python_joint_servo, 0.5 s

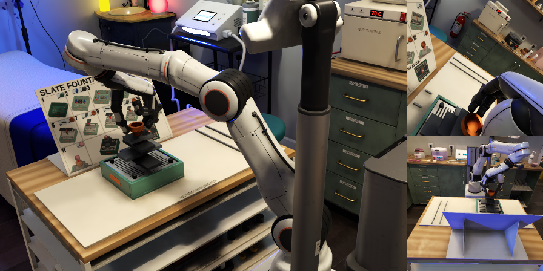R joints -20 25 61 -89 141 55, 622 69 190, 0 0 -100, -12 -99 0, 47, tips 21 32 176, 34 101 178, 9 101 177, -14 57 90, -31 56 80. Torso joints 350. Base. Camera -448 727 740, 68 -59 -43, -67 -74 -5
arm.servo_j([-0.350, 0.440, 1.058, -1.559, 2.461, 0.959])
arm.gripper.move(0.047)
arm.move_thumb(0.021, 0.032, 0.176)
arm.move_index(0.034, 0.101, 0.178)
arm.move_middle(0.009, 0.101, 0.177)
arm.move_ring(-0.014, 0.057, 0.090)
arm.move_little(-0.031, 0.056, 0.080)
torso.move(0.350)
base.move(0.000, 0.000, 0.000)

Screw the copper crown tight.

arm.servo_j([-0.342, 0.146, 1.450, -1.147, 1.696, 0.881])
arm.move_middle(0.009, 0.100, 0.177)
arm.move_ring(-0.014, 0.057, 0.094)
arm.move_little(-0.030, 0.056, 0.084)
